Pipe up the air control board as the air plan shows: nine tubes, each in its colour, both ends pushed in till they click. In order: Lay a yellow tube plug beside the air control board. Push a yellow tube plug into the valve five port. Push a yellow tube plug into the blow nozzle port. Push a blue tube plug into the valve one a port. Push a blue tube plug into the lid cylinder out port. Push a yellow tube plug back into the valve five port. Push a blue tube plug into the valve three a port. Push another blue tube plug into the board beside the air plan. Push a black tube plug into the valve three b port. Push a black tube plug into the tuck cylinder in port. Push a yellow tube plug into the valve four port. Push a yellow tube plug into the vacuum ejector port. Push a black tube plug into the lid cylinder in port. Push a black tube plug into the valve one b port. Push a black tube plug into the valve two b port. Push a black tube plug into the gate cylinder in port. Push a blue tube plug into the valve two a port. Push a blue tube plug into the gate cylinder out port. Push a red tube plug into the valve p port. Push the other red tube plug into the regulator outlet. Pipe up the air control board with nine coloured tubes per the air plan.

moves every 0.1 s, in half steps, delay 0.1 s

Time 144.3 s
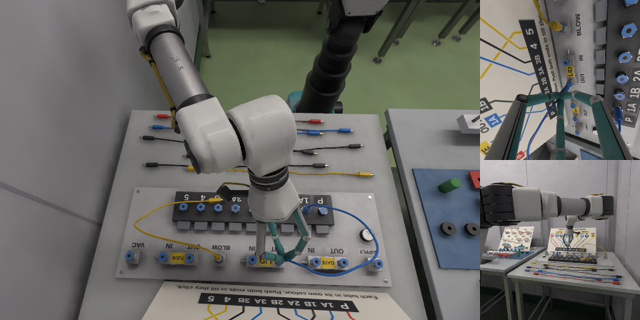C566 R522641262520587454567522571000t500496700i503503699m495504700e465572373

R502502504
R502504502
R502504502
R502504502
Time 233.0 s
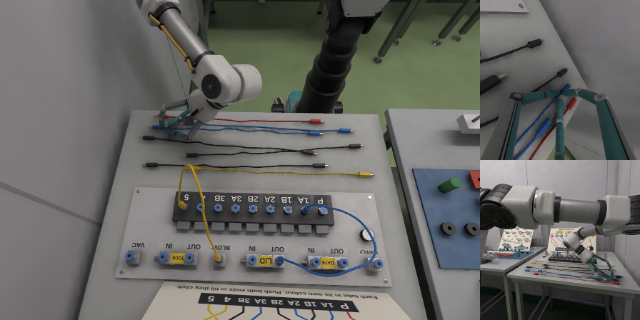C566 R449664353425566507475462589012t500487700i511506700m490506699e448584413

R502502502t500505500i496498500m504498500
R502502502t500505500i496498500m504497500
R502504504t500505500i496497500m504497500
Rt500506500i495497500m505496500
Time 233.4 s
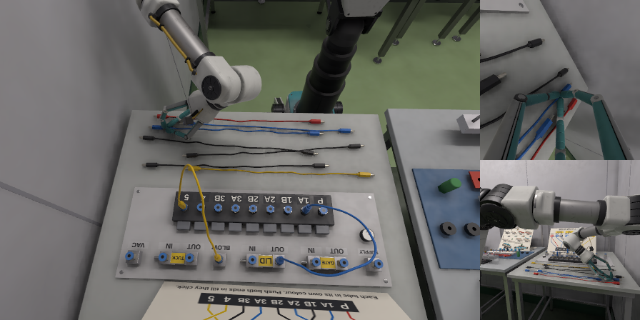C566 R449665353425566507475462589001t500494700i506504700m493505700e448585413

Rt500506499m505496499
Rt500507499i494496499m502497499
Rt500508497i491494496m509493496
Rt500515494i482489491m518487491
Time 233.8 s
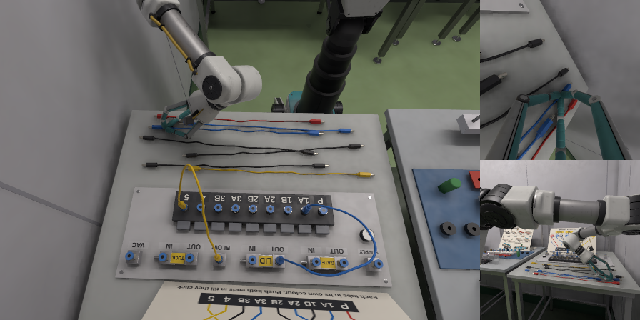C566 R449665353425566507475462589000t500496701i505504701m494506701e448585413

Rt500521490i474483485m526482486
Rt500522490i474483485m527482486
hold
hold
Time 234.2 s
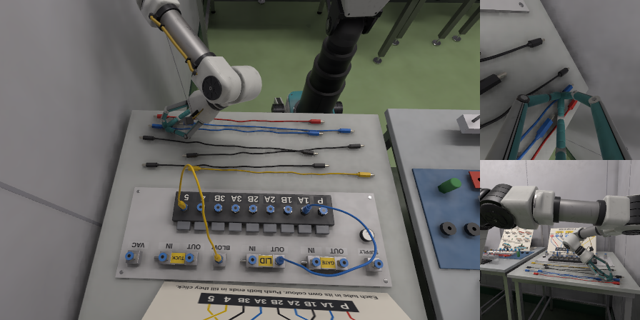C566 R449665353425566507475462589000t500496700i503504700m495505700e448585413

R502494502
R504484502
R504476502
R506468503t500518492i479486489m522485489
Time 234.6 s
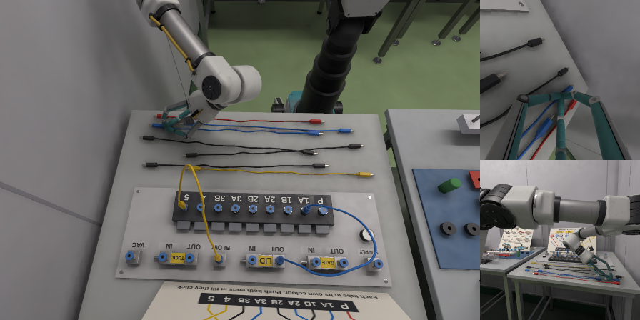C566 R449665353425566507475462589000t500496700i502504700m495505700e448585413

R508468503t500512495i487490493m515489493
R506468501t500511496i488491494m514490494
R506468501
R504468500m514490494
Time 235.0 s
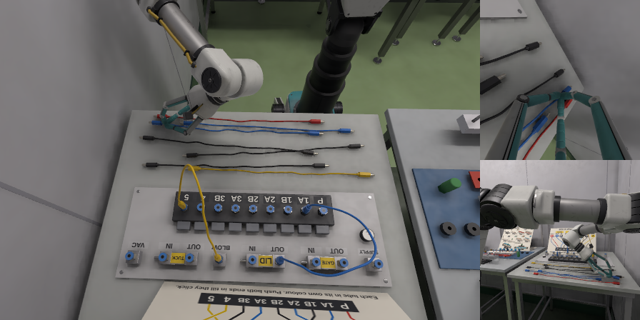C566 R449660353425566507475462589000t500496700i502504700m495505700e448583414

R504474502
hold
hold
hold
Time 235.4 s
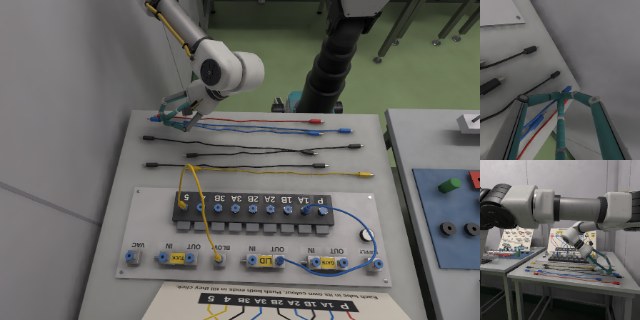C566 R450656353425566507475462589000t500496700i502504700m495505700e447582415

hold
R510484497496504498500
R519468492491508493500
R530448487485514486500
R538436484482516482500
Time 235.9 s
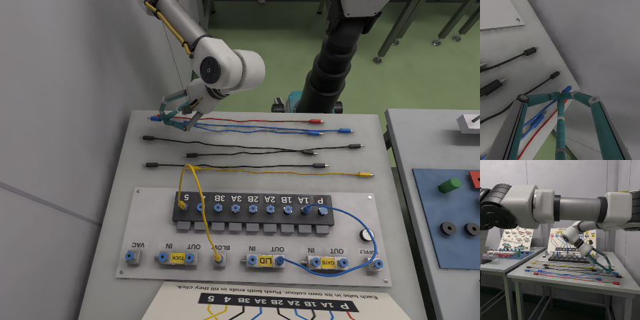C566 R451654352427567507476464590000t500496700i502504700m495505701e447582414

R543428479476520479500
R545428475474522477500
R546434471474524477500
R546446469475524475500
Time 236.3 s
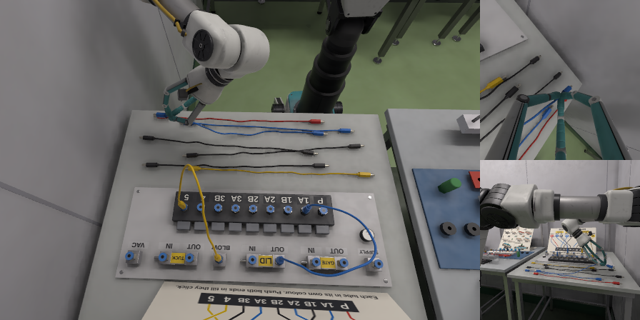C566 R459643348437577506484480597000t500496700i502504700m495505701e447579414

R546456469475524475500
R544462469475524475500
R542466469475524475500
R540468464472524477500
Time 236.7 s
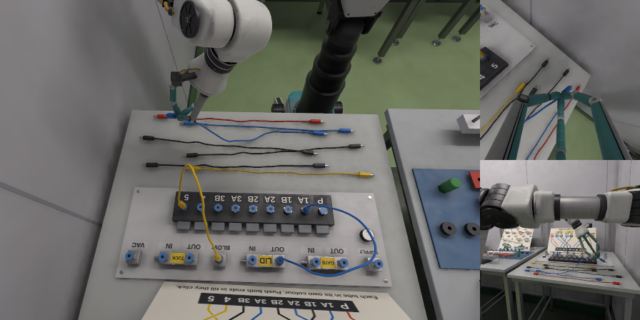C566 R466637343448585502494494600000t500496700i502504700m495505701e448579413

R539472462472524477500
R539472460473524475500
R537474460473522475500
R537474460473522475500
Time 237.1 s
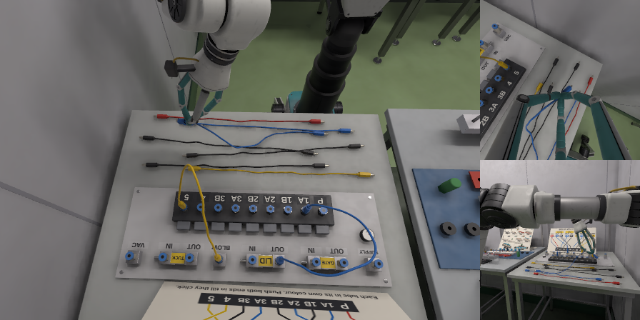C566 R473633337460592495509509599000t500496700i502504700m495505701e448579411

R537478460473522475500
R535480460473524475500
R535482458475524475500
R535484456475524475500
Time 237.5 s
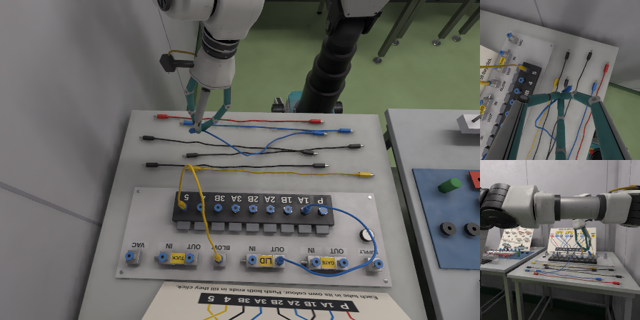C566 R480629328474595484526523594000t500496700i502504700m495505701e448579411

R536488454473524475500
R534490454473524475500
R534492454473524475500
R532492449473522475500
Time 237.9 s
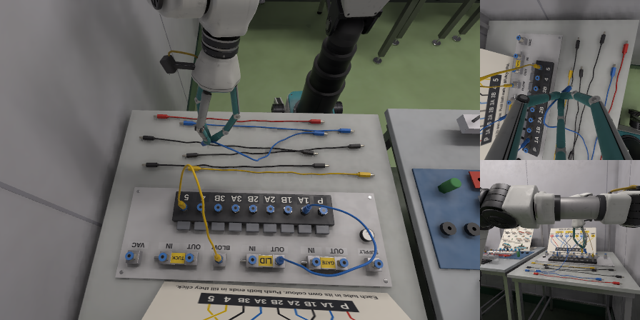C566 R486628319485595473543531585000t500496700i502504700m495505700e448579411

R533496439472522477500
R534500429472522477500
R537506420473524475500
R538508414473524475500
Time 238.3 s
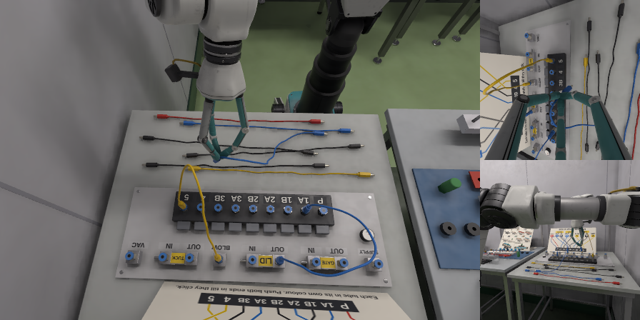C566 R492627308494591460558536573000t500496700i502504700m495505700e448581409

R534510417473524475500
R530514431472522477500
R521520454476520479500
R513526475482516484500
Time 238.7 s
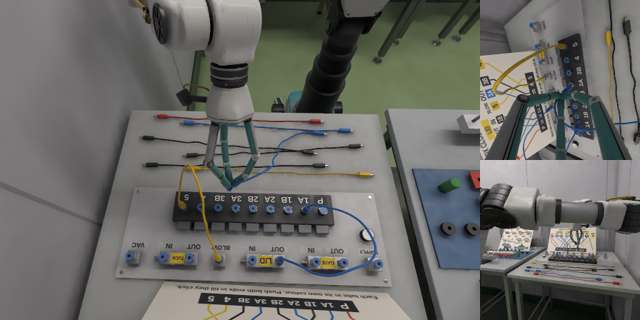C566 R497629295499586449571537560000t500496700i502504700m495505701e450585405

R507532491
R504532498494504495500
R504524502
R502512502498500500500
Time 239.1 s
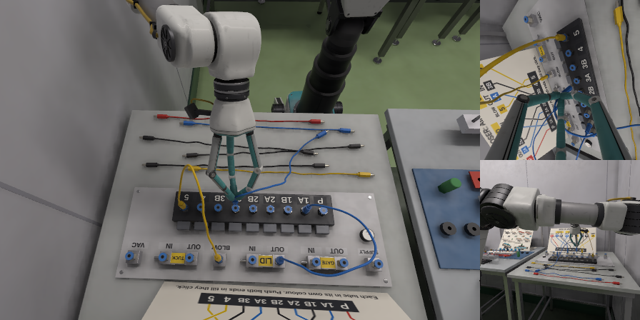C566 R498634291502582442578536552000t500496700i502504700m495506701e449585407

hold
hold
hold
R504496502
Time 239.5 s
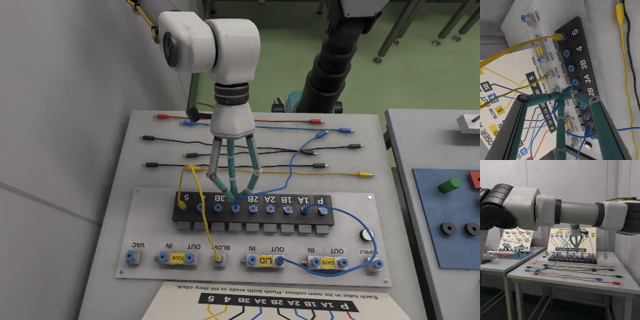C566 R498636291502581441578536552000t500496700i502504700m495506701e449585408

R504498504
R502504504496500500500
R501508506494500501500
R501512506492500501500
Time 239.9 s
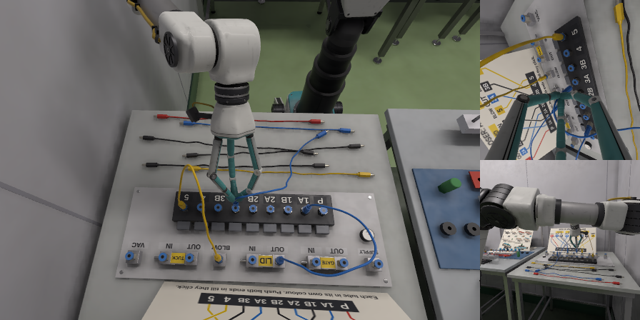C566 R498637291502581441578536552000t500496700i502504700m495506701e449585409

R501512506492500501500
R499514506492500499500
R499514506492500499500
R501512506492500499500
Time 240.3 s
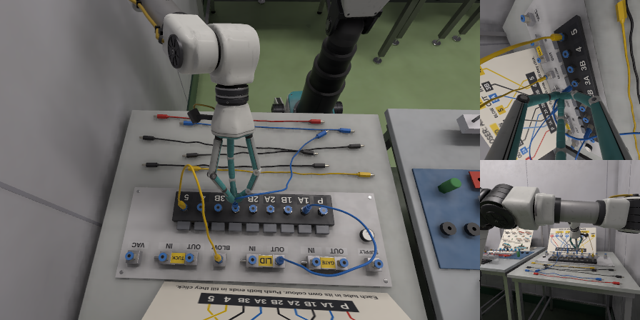C566 R498638292501578437578539550000t500496700i502504700m495506700e448583411

R502508504
hold
hold
hold
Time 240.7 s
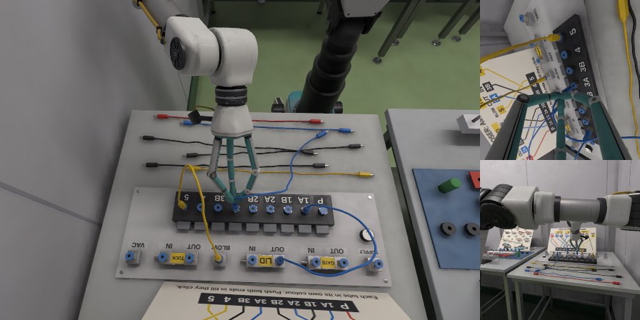C566 R498640292502576435578540549000t500496700i502504700m495506701e448582413

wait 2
R504498502
hold
R504500502
R504502502
R504504502
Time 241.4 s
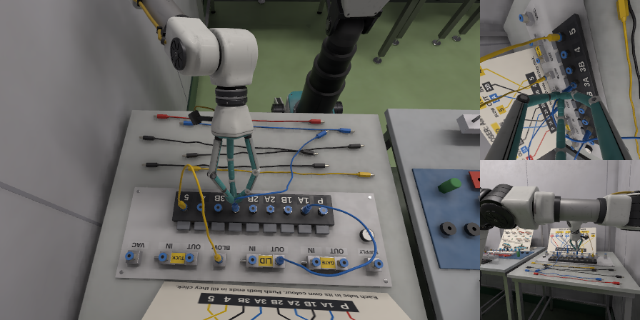C566 R498641292502576435578540549000t500496700i502504700m495506701e448582413

R502504502
R502504502
R502502502
R502504502
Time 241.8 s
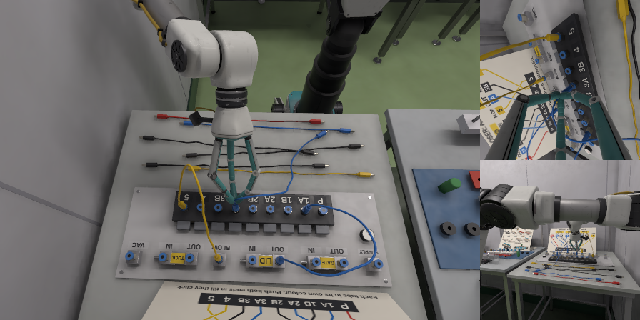C566 R498642292502576435578540549000t500495700i502504700m495506700e448582413

R502504502
R502506502
R502506502t500514494i486490493m516488492
R502506502t500516494i484488492m518487491
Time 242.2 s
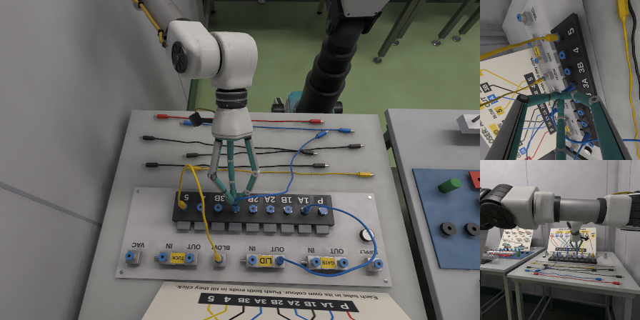C566 R498643292502576435578540549000t500495700i502503700m495505700e448582413

R502496502t500518493i481487491m521486490
Rt500519492i480486490m522485489
hold
hold
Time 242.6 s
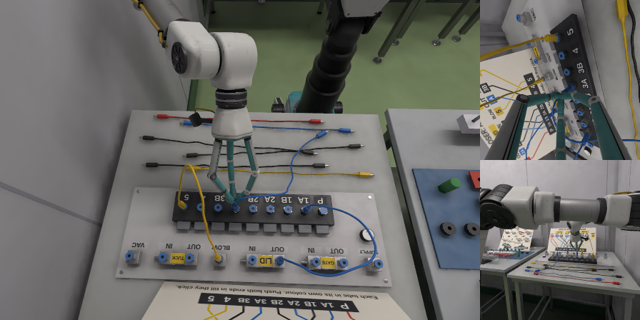C566 R498643292502576435578540549000t500495700i502503700m495505700e448582413

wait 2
Rt500515494i485489492m517488492
R504498502
R504500502t500516494i484489492m518487491
R504502502
R504504502
R504506502
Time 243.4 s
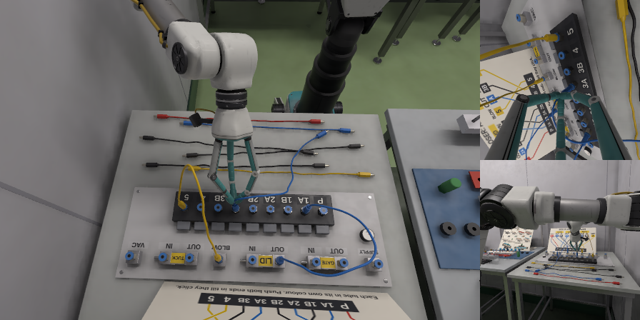C566 R498643292502576435578540549000t500495700i502503700m495505700e448582413

hold
R504506502t500519492i481487490m522485489
R502508500t500522491i477485488m525483487
R502508500t500524489i474483485m528482484
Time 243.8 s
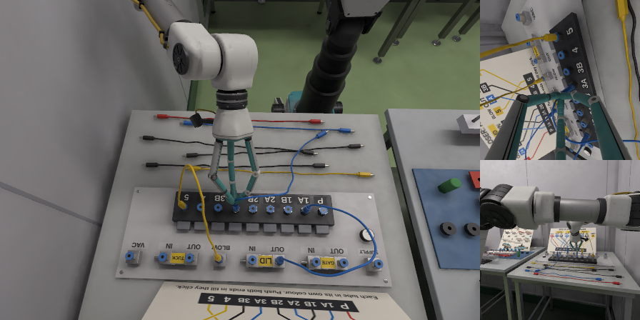C566 R498643292502576435578540549000t500495700i502503700m495505700e448583413

R502508502t500527488i471481483m531480482
R502510502t500529486i468480480m534478480
R502512504t500530485i467479479m536477478
hold
